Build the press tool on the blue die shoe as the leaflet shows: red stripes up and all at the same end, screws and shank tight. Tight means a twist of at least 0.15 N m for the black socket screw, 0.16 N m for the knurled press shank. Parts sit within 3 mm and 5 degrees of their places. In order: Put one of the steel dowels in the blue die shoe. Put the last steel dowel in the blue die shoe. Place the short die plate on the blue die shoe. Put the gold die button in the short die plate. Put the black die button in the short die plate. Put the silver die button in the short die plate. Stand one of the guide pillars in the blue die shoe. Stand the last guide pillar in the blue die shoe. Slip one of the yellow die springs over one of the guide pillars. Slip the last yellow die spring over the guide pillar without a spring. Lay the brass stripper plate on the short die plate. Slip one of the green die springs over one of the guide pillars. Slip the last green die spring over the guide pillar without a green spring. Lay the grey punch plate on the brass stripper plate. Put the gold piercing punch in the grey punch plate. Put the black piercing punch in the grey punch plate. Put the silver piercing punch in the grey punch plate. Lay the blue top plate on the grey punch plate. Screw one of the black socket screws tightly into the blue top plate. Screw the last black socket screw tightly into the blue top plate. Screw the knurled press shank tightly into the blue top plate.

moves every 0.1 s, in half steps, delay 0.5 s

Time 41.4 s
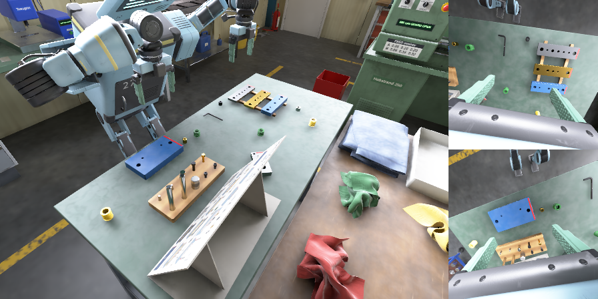C542 R447603428500600500566500575110e387572387 L520595505500600500566500576110e509548581

hold
R500492500e508510499 L500492500e490482501
R498474502e520520501 L498474502e476450502
R498458502498500498500e524512506 L498456502498500498500e466426502
R498450500e517496509 L498448500e466422500
R500452500e507478511 L498452500e472430496
R502464500e497470510 L500464500e480438495
R502484498502500502500e491476507 L504484498502500502500e489452491
R502502498 L504502498e497478492
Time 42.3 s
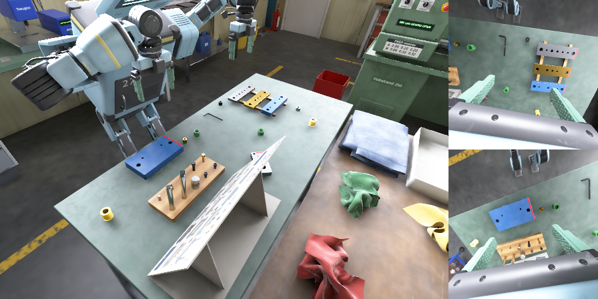C542 R447599429500600499566500575110e389574387 L520591506500600500566500576110e506543582

R502508498 L502508498
hold
hold
hold
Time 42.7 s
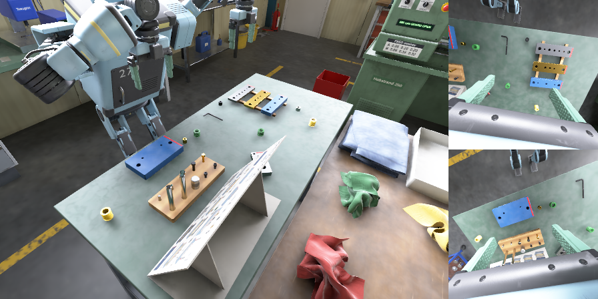C542 R447589429501600499566500575110e391570389 L519582506501600499566500576110e500527581

hold
L502500502
L505498508500496500500
R500500500 L509496517498494498500
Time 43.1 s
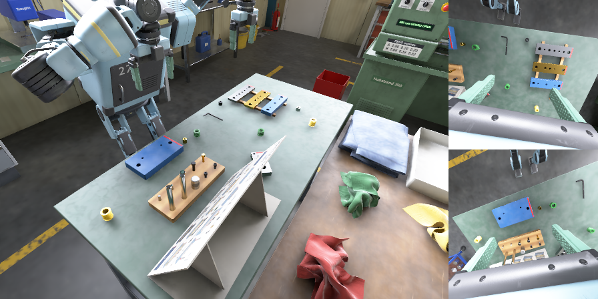C542 R447590428500600500566500575110e391569389 L520583505499600500566500576110e499525580

L513494523498492498500
L516494531498490498500e490500525
L520492535498488498500e488500531
L519492541498486498500e488506537
L521494547496484500500e489510541
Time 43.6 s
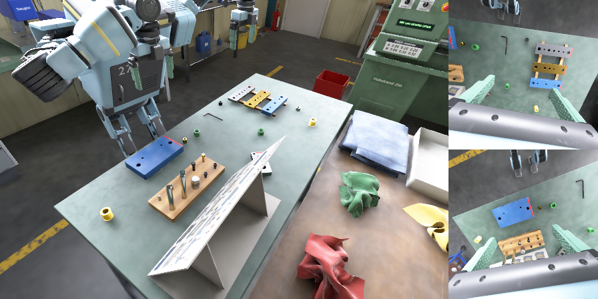C542 R447590428500600500566500575110e391569389 L520583506500600500565500576110e499525581

L521496553496484500500e487514547
L520496557496482500500e487518549
L518502559496482502500e487524551
L518504559494482502500e486528555
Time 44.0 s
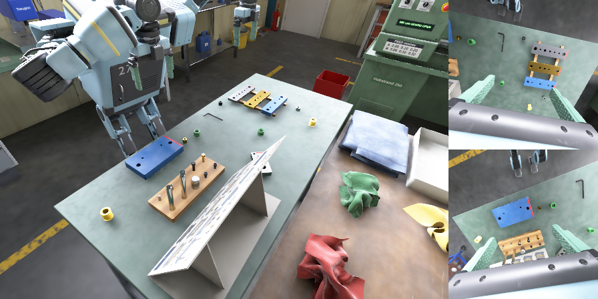C542 R447590428500600500566500575110e390569389 L524581512501600498559501581110e498526586

L514510561494480504500e486534555
L512516561494480506500e486538555
L508522557492482505500e489544551
L505526548491484507500e491550549
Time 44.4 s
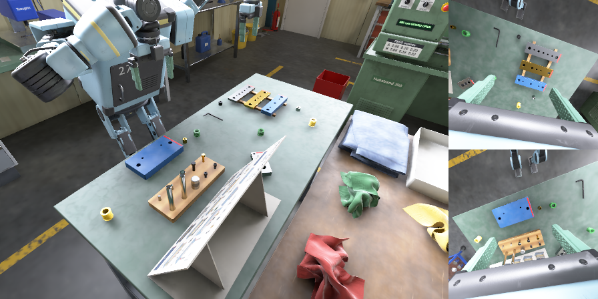C542 R447590428500600500566500575110e391569389 L528580524502600495548503588110e495529597

L501532542491486509500e497556544
L498536534491488509500
L494540526491490509500
L491546515491492511500e506568524
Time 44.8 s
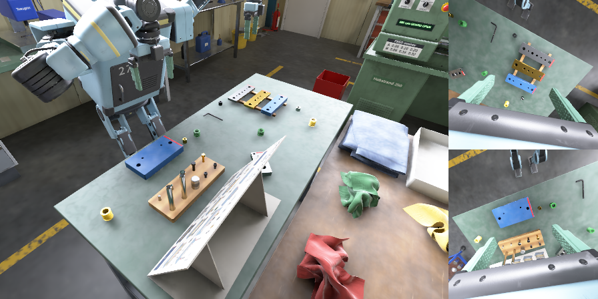C542 R447590428500600500566500575110e391569389 L531582537500599490535509593110e492536609

L490546503491496513500e513570515
L487546491493500514500e518568507
L485542481493502512500e522564497
L482540473493504510500e525566492
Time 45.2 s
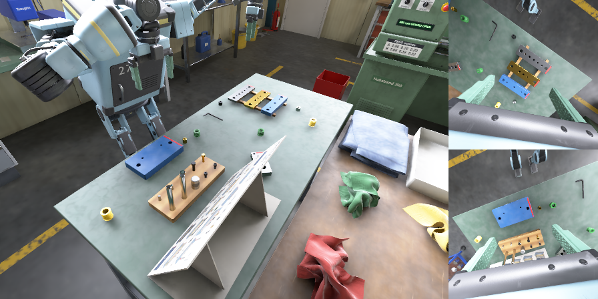C542 R447590428500600500566500575110e390569389 L532589546496598482524518595110e491549619

L478538464495508508500e529562484
L477532456498512506500
L475528450498514506500e538552466
L475524446500514504500e539544460
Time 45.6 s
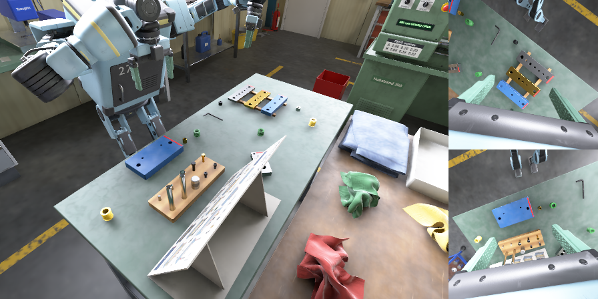C542 R447590428500600500566500575110e391569389 L530599547487596475518527595110e493564623

L474518444502516502500e539532454
L472512444502516500500e537524450
L474508444502518496500e535516448
L473504448504518494500e533508448
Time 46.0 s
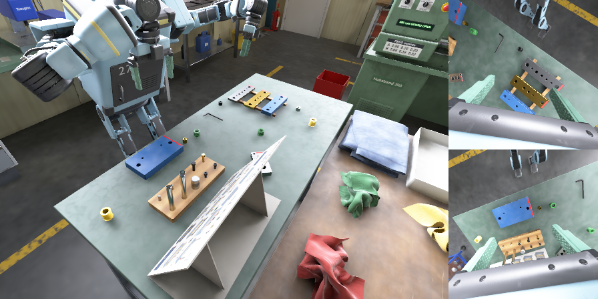C542 R447590428500600500566500575110e390569389 L525607540480594473522531592110e499577619

L473500450507518492500e534502444
L475498454507516490500e530494448
L477494458507516490500e525488452
L476494462507516488500e523484451
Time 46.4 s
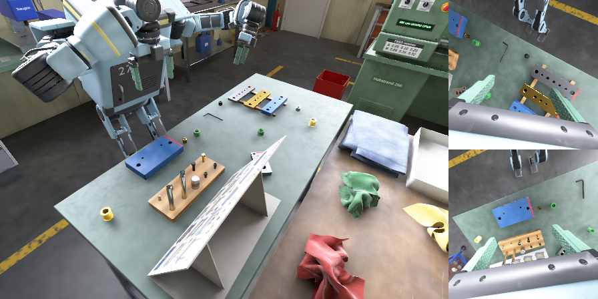C542 R447590428500600500566500575110e391569389 L519611528475594476532531590110e508585610

L478494466507514488500e519480453
L482494471507512486500e517480457
L486490475507512486500e515478461
L487494479507510488500e511476461
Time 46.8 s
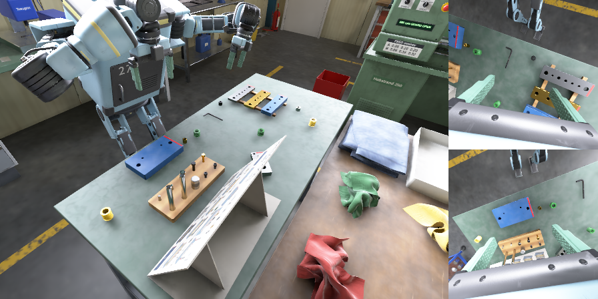C542 R447590428500600500566500575110e391569389 L514612517478596484545525586110e515585598

L489490481505508488500e508478470
L491492485505508488500e506478472
L493496489507506490500e506482476
L495494490505504492500e503482480
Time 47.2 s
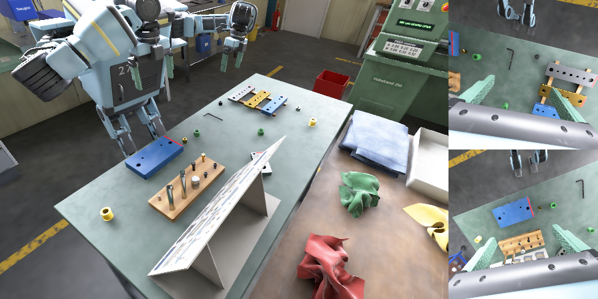C542 R447590428500600500566500575110e391570389 L509610509487599492557514581110e520580585

L494496494502504494500e501486486
L496496496502504494500
hold
hold
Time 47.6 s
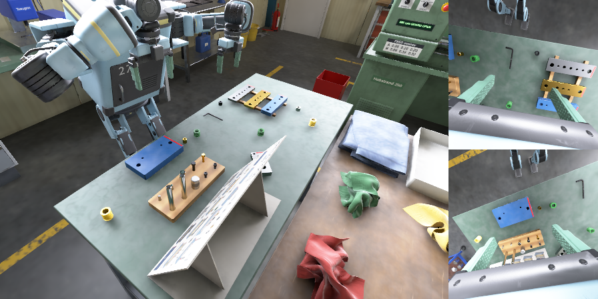C542 R447591428500600500566500575110e391569389 L507609505494600497563506578110e522576580

hold
hold
B501498500
L500500498 B503493501
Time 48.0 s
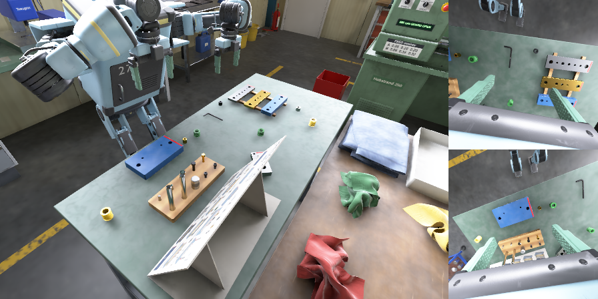C542 R447590428500600500566500575110e390569389 L506608504499600500565501576110e522573577

B506487503
B508481504
B511476504
B513472505
B514468506
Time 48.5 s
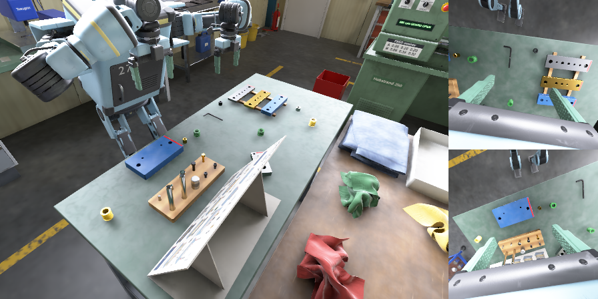C542 R447590428500600500566500575110e390569389 L506608504500600500565500576110e522573576

B515466506
B515465506
B515465506
B515466506
